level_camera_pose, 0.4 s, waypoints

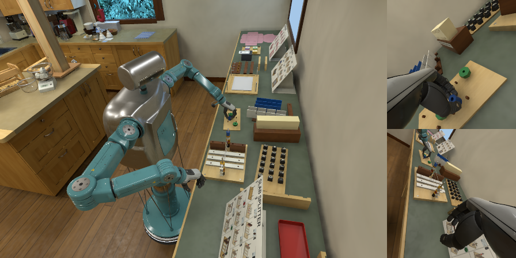R -75 819 599, 0 100 0, 86 0 50, 33, tips 15 23 124, 22 70 125, 4 71 125. L 177 1001 1328, 0 100 0, -97 0 25, 13, tips 16 -31 124, 22 -58 125, 4 -60 126. Base. Camera 1893, -6 63 77, 100 9 0
R481705400500600500586500550033t500500500i500500500m500500500 L544750582500600500403500525013t500500500i500500500m500500500 B500500500

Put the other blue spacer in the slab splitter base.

R481705400500600500586500550032i500499501 L544728581500600500404500527000t500488497i499506498m501505498
